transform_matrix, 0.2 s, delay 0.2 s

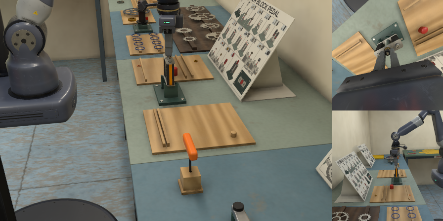R 483 15 1010, 0 0 -100, 23 97 0, 16. Base. Camera 295 -1205 1456, 13 87 -47, 99 -15 -2
matrix: -0.972 0.233 -0.001 0.483 0.233 0.972 -0.003 0.015 0.001 -0.003 -1.000 1.010; gripper: 0.016
base: 0.000 0.000 0.000

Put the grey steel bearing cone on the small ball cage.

matrix: -0.973 0.232 -0.002 0.482 0.232 0.973 -0.004 0.015 0.001 -0.004 -1.000 1.004; gripper: 0.012
